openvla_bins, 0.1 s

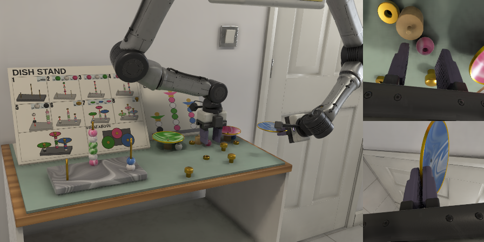R 375 39 1395, -45 17 88, -16 -98 11, 4. L 102 63 1341, -5 96 29, 88 -9 46, 41. Base. Camera 1304, 5 -96 -29

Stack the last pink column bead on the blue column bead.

128 128 128 128 128 128 0 128 131 129 128 128 128 111 128 128 128
